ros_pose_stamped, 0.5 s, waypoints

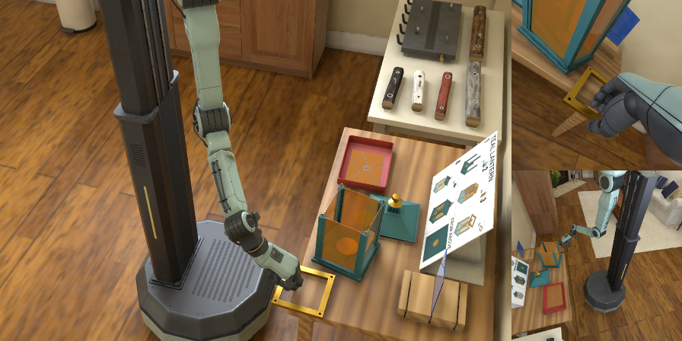R 403 -321 20, 1 -1 -100, 100 -7 1, 28, tips 19 34 149, 31 80 150, 8 81 150, -13 48 79. Base. Camera 619 -1318 1517, -20 68 -71, 96 27 -1
pose: {position: {x: 0.4028, y: -0.3211, z: 0.0201}, orientation: {x: 0.732, y: 0.681, z: 0.000, w: 0.006}}
gripper: {position: 0.0275}
thumb: {thumb_x: 0.0192, thumb_y: 0.0338, thumb_z: 0.1491}
index: {index_x: 0.0309, index_y: 0.0803, index_z: 0.1500}
middle: {middle_x: 0.0084, middle_y: 0.0805, middle_z: 0.1498}
ring: {ring_x: -0.0133, ring_y: 0.0480, ring_z: 0.0792}
base: {forward: 0.0000, left: 0.0000, turn_left: 0.000}

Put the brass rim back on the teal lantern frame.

pose: {position: {x: 0.4036, y: -0.3214, z: 0.0121}, orientation: {x: 0.732, y: 0.681, z: -0.001, w: 0.007}}
gripper: {position: 0.0147}
thumb: {thumb_x: 0.0192, thumb_y: 0.0376, thumb_z: 0.1482}
index: {index_x: 0.0309, index_y: 0.0704, index_z: 0.1500}
middle: {middle_x: 0.0084, middle_y: 0.0707, middle_z: 0.1498}
ring: {ring_x: -0.0133, ring_y: 0.0480, ring_z: 0.0793}
base: {forward: 0.0001, left: 0.0000, turn_left: 0.000}
